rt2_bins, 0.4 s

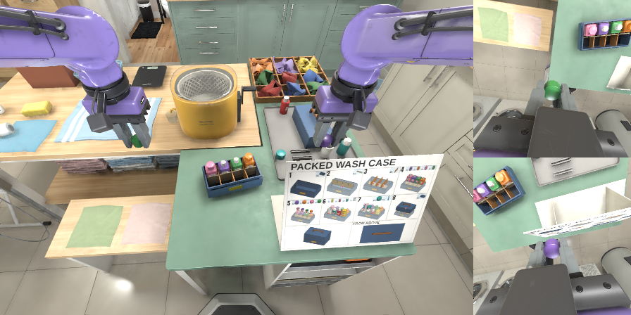R 452 -199 352, 0 0 -100, 0 -100 0, 27. L 448 221 352, 0 0 -100, 0 -100 0, 27. Base. Head 0 52. Camera 125 1 703, 62 0 -79, 0 -100 0

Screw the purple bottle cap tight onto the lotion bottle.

0 128 128 128 128 128 128 255 136 117 120 128 128 147 255 128 128 128 128 128
